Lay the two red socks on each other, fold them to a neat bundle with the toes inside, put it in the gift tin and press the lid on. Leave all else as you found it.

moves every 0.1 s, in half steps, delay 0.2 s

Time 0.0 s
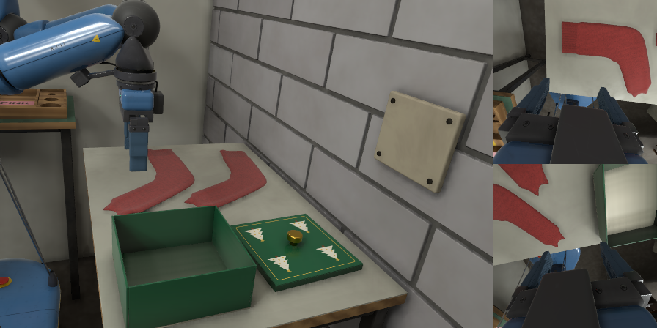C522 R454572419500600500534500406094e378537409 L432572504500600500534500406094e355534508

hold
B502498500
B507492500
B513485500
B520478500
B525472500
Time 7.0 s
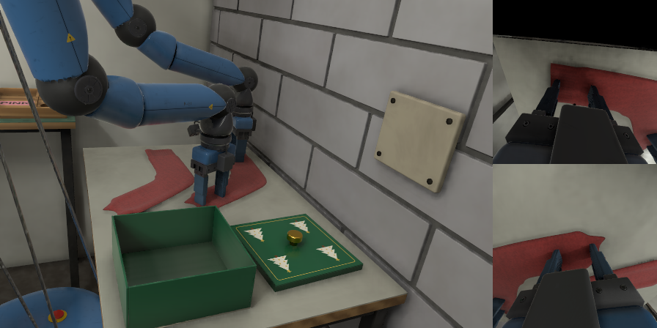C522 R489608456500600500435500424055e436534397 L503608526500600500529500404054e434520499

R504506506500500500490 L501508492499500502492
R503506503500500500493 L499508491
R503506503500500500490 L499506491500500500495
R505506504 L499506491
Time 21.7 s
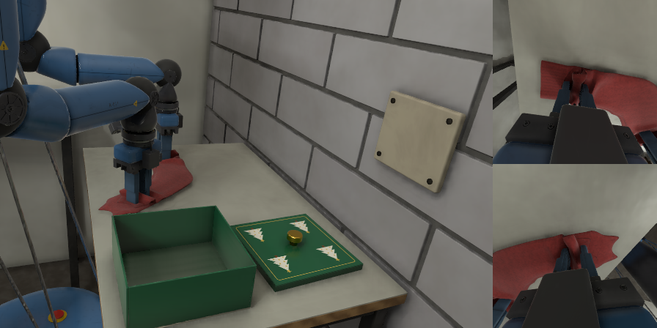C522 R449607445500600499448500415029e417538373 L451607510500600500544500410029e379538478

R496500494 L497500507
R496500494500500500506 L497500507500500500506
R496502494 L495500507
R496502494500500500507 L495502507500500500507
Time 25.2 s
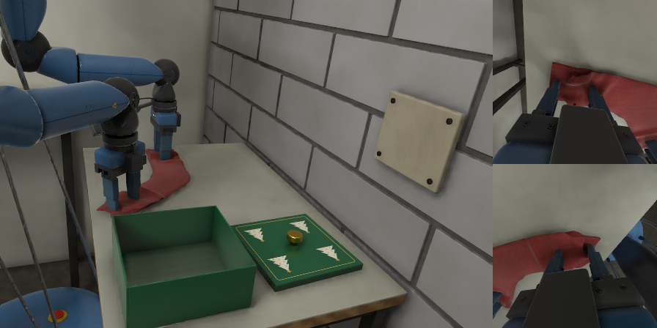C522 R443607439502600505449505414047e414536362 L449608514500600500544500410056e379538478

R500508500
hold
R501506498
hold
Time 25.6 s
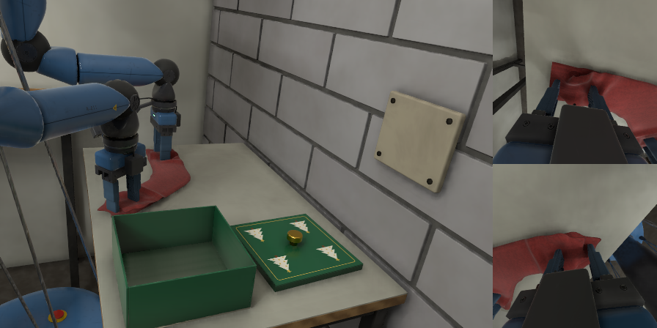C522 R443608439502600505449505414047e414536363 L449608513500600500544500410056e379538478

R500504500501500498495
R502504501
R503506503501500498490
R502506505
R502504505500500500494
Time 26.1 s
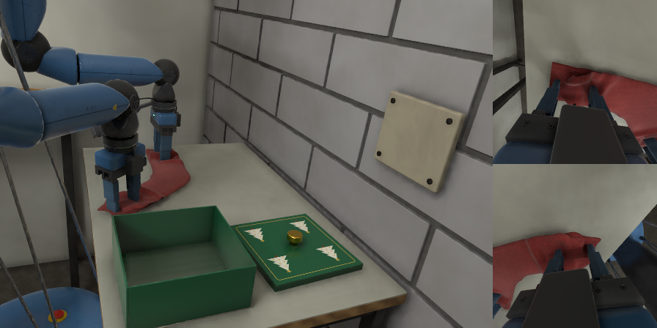C522 R443608439503600505449506414038e414536363 L449608513500600500544500410056e379538478

R505504504
R505506504500500500495
R503506503
R503504503498500499494
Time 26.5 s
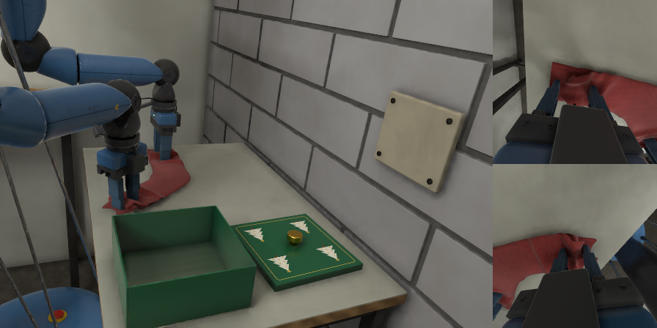C522 R444608440503600505449506414027e414537364 L449608514500600500544500410056e379538478

R504504506
R504506506500500500495
hold
R503504503500500500494
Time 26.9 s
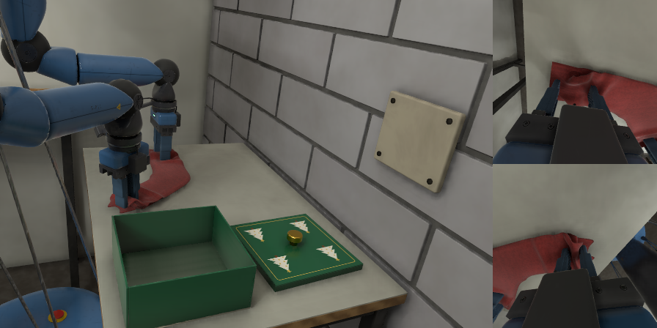C522 R445608442503600505449506414017e415537365 L449608514500600500544500410056e379538478

R505504504
R503506503498500499497
R503506503
R503506503
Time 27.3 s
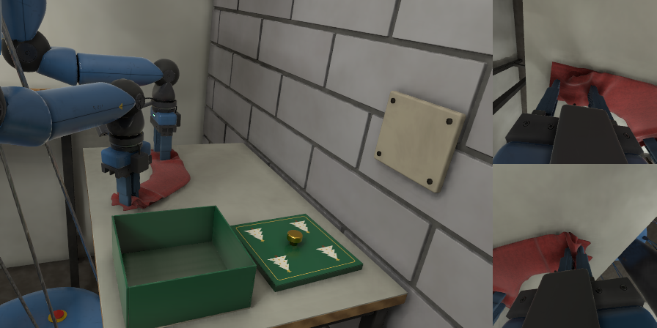C522 R445608443503600505449506414007e415537366 L449608514500600500544500410056e379538478

R503506503
hold
hold
R500504500
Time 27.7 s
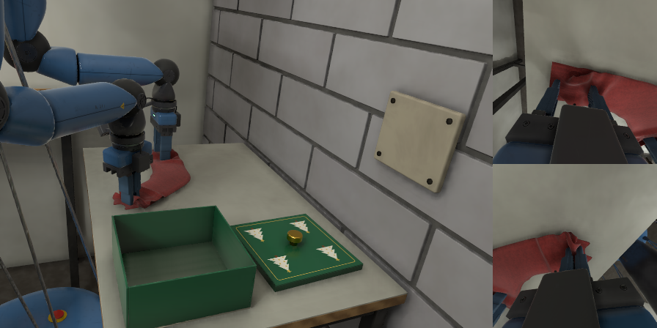C522 R446608443503600505449506414007e415537367 L449608513500600500544500410056e379538478

hold
hold
R500506500
hold
hold
hold
hold
hold
hold
hold
R500504500
hold
hold
R500506500
hold
hold
hold
hold
hold
hold
hold
hold
hold
hold
hold
R501504498
hold
R500506500
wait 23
R501498503499500502500 L500492500
R502490505 L499482502
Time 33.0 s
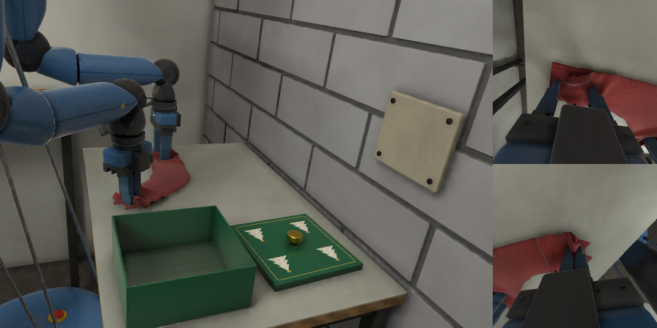C522 R446608443503600505449506414007e415537367 L449608513500600500544500410056e379538478

R505482508497498503500 L499476502501500498500
R505478510495496502500 L499474504
R504478512495496502500 L498474506
R506476513494496504500 L498474510500500500503
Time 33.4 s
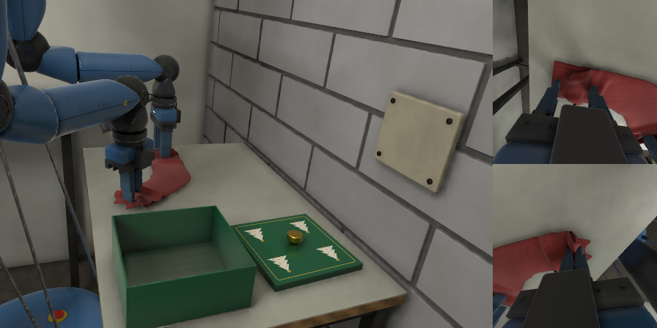C522 R446605445501600503450503414007e416537370 L449603514500600500544500410056e378538477

R507474515492496505500 L495476519
R508476518490494505500 L492476527500502500500
R509480521490494505500 L487478534500504500500
R509482523489494506500 L484480537500504500496
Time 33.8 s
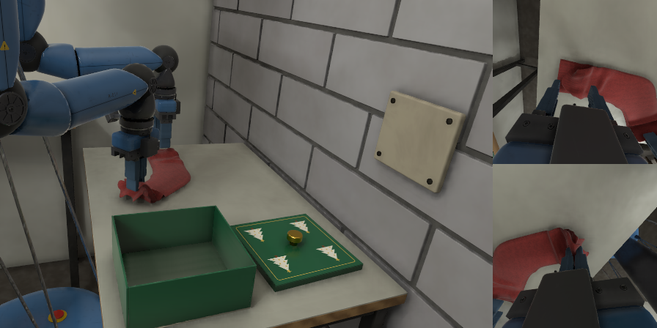C522 R448600448498600498452497412007e419538376 L448598517501600500544500410056e379538477

R509486521489494506500 L484482537
R510488519490494505500 L488484538502502501492
R508490518490494505500 L488486536502504501500
R508492518490496503500 L490488532
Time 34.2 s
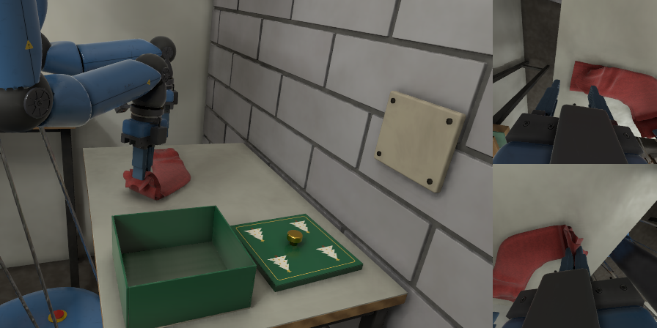C522 R450596453494599489457488411007e423538386 L445594525501600500541500409051e381538478

R507494515492496503500 L489492528500504500500
R505494515492496503500 L491494524499504502497
R505496515493496502500 L491494522499502502507
R505498510495498502500 L493494519500502500500
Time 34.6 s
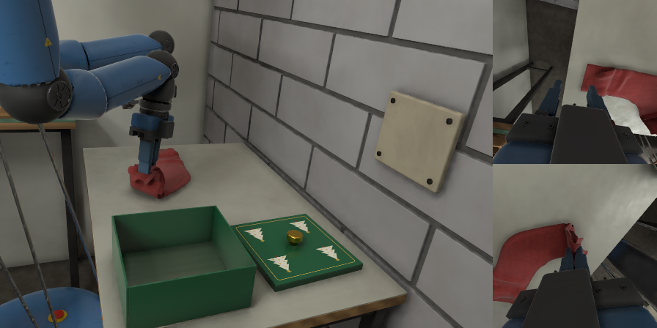C522 R451595456492598483461481410007e426536393 L443591532501600500539500408048e383538480

R502498505 L496496511
hold
R500500500500498500500
hold
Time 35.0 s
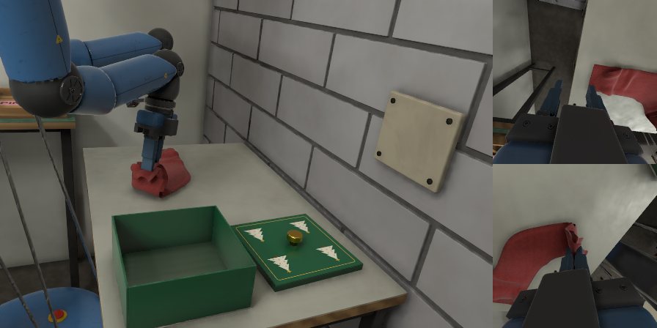C522 R452594458491597479462477410007e427536396 L442590535501600500538500407048e384538480

hold
hold
R502500505497498501500
R504500512493496502500
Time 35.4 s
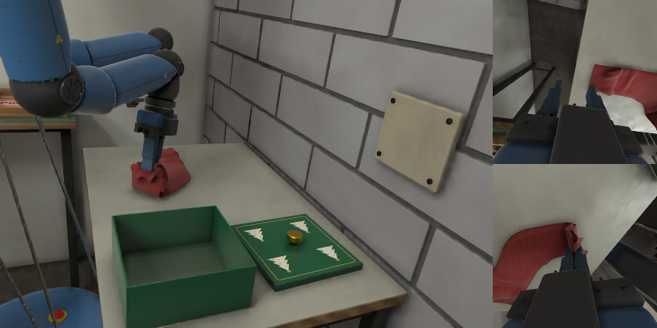C522 R452594458491597479463477410007e427536396 L442590535500600500538500407048e384538480

R506502517490496503500
R509504521490494505500
R510506523490494505500
R510508525488494504500
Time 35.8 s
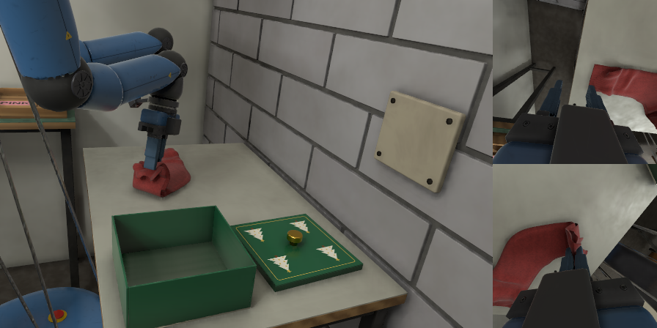C522 R454595462490596473467471410007e430534404 L442590535500600500538500407048e384538480

R510512525486492503500
R512514526488492504500
R512518526488494504500
R510522523488496504500
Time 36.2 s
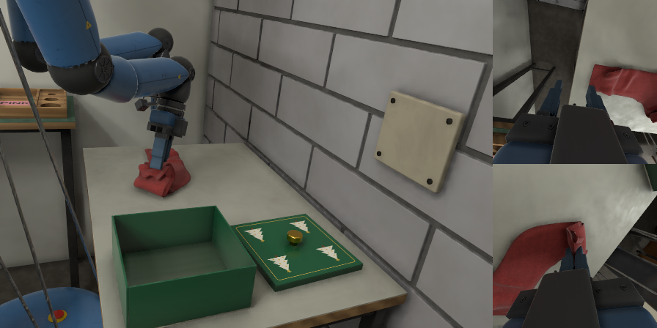C522 R456598467489592463473461412007e434529416 L442590535500600500538500407048e384538480

R508522518490496503500
R508518514493496502500
R503510508
hold
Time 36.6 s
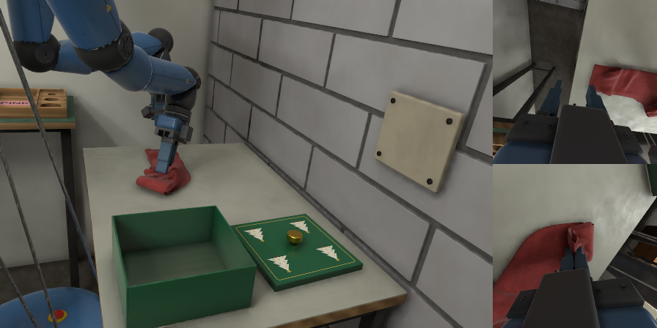C522 R458603471488588455476453415007e439520429 L442590535500600500538500407048e384538480

hold
hold
R501500503507500498508
R503502508516500498517
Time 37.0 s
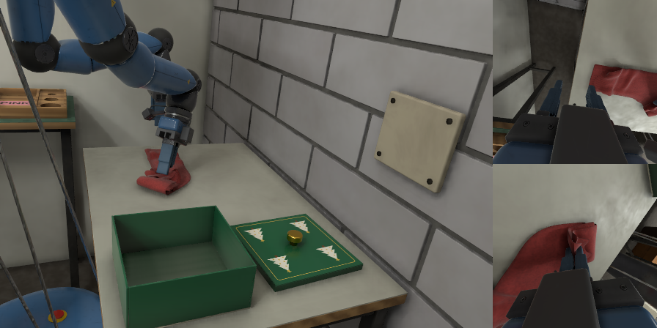C522 R458603472488588455476453415007e439520430 L441590535500600500538500407048e384538480

R503504510521500495500
R503504510524500492518
R501504509526500493500
R501502509526500493506
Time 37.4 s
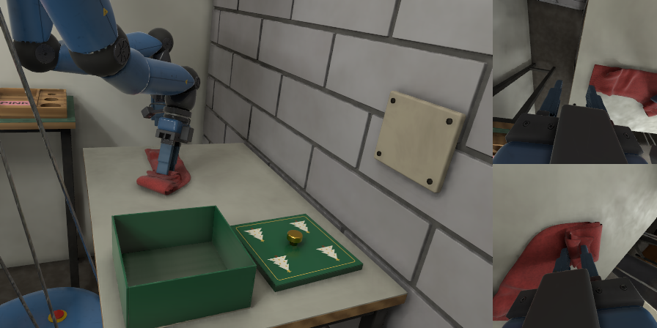C522 R459603474491594468475467409032e436526421 L442590535500600500538500407048e384538480

R503502510524500492500
R503502510522500493500
R503502514519500496500
R504500517514500497500
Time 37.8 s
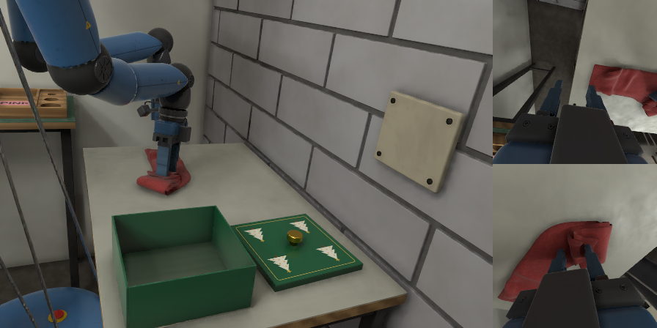C522 R459604476497599486474486405038e433531411 L442590535500600500538500407048e384538480

R504500519510500497500
R505502521507500498505
R506502524
R508500524
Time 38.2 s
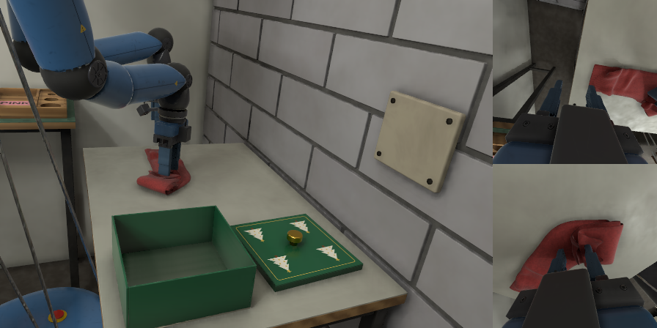C522 R460604480498600495474494404038e432531410 L442590535500600500538500407048e384538480

R508502524
R507502526500500500497
R507500526
R508498524
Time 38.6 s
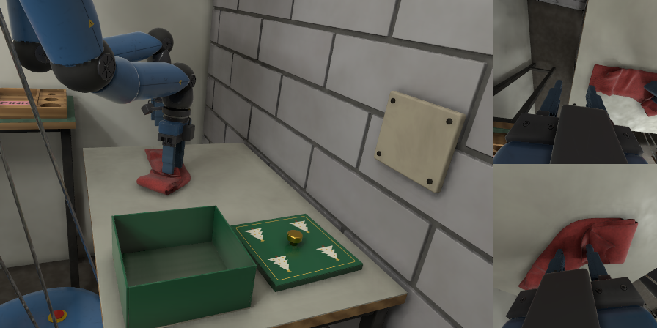C522 R462605486498600495474495404043e435529416 L442590535500600500538500407048e384538480

R506496524
R507492522
R506482519503500499500
R506468519505500498500
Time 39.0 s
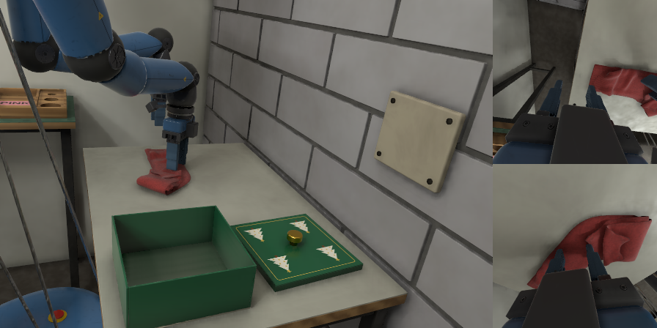C522 R463604491498600495474494404040e437525422 L442590535500600500538500407048e384538480

R503456514507500498500
R504446506507500498503
R511442494
R521446478500498500511
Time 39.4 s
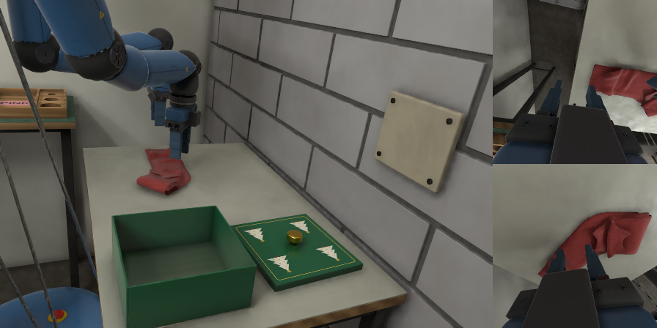C522 R465595494500600500474499404040e436526420 L442590535500600500538500407048e384538480

R534456462500496500500
R548464448500494500521
R560472433500492500500
R565478424500490500509
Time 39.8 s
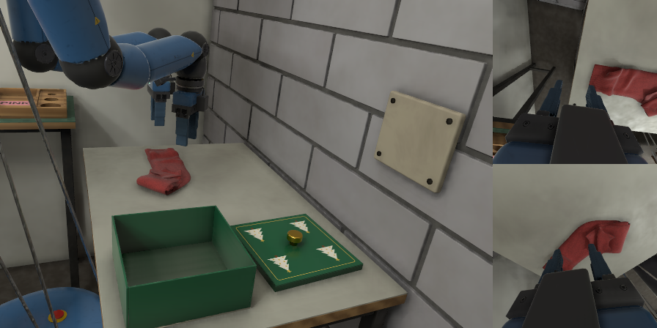C522 R472584486500600500476500403061e437529414 L442590535500600500538500407048e384538480

R567484425498492499500
R568486428498494499510
R568488429
R566490427498500499508
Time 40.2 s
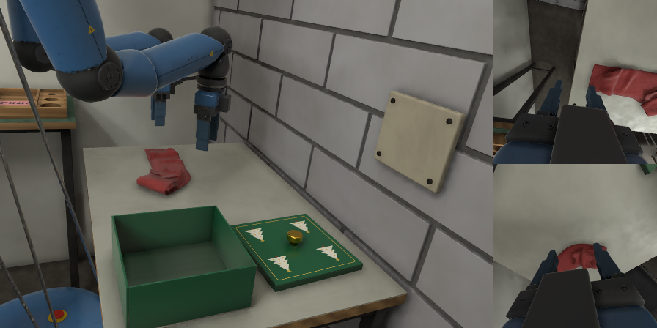C522 R487580470500600501482501402080e440531406 L442590535500600500538500407048e384538480

R564494428
R560498433500500500506
R549500444
R538500457
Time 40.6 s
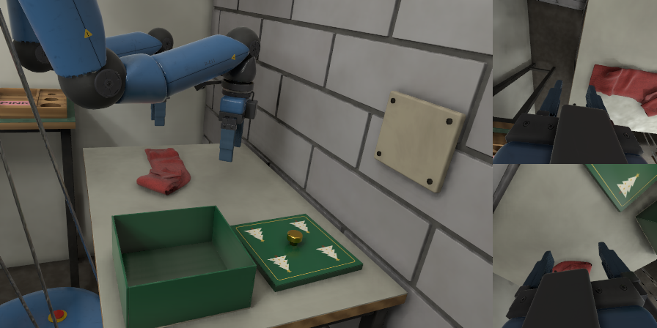C522 R501579454500600501482501402094e443532400 L442590535500600500538500407048e384538480

R522500476
hold
hold
hold
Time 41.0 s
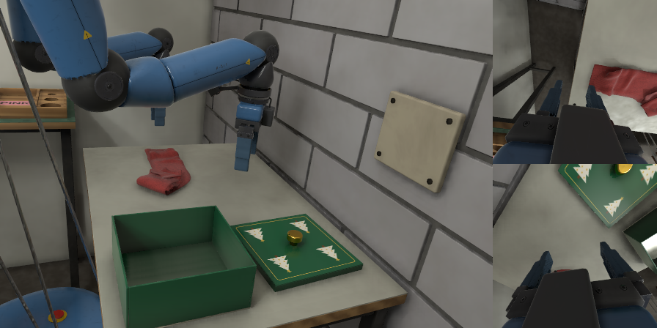C522 R506579449500600501482500402094e445532399 L442590535500600500538500407048e384538480

hold
hold
R486502503500502500489
R470506506500504500474
R459508508498506499500
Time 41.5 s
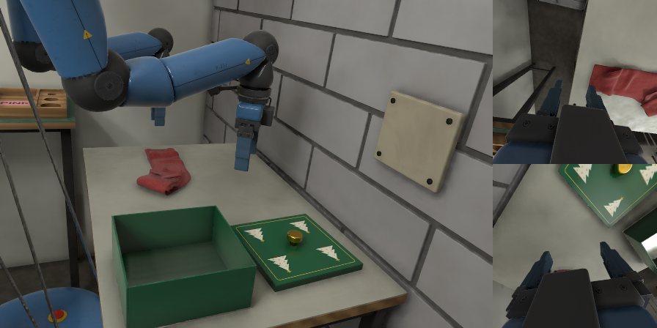C522 R506579449500600500482500402094e444532398 L442590535500600500538500407048e384538480

R455508511500506500462
R448514512500506500500
R444516513500506500476
R440518516499506502500
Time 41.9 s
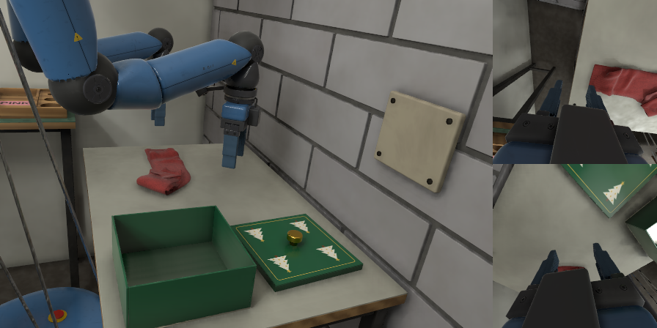C522 R497581451500600500478500402054e438534396 L441590535500600500538500407048e384538480

R438518517500506500486
R436520516500506500500
R436524516502506501491
R435524520502506501500
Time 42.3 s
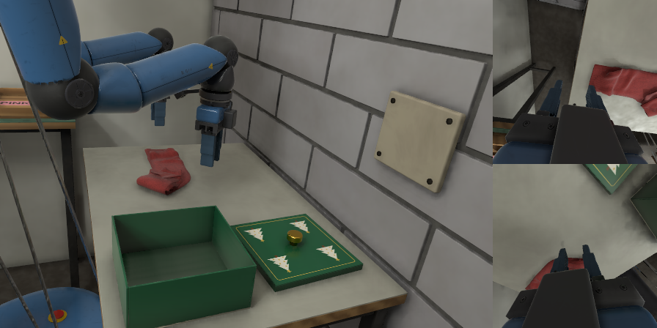C522 R483585454500600499474500404024e431536393 L442590535500600500538500407048e384538480

R433524519500506500493
R430524520500506500500
R430526520499506502500
R439528520501504503500
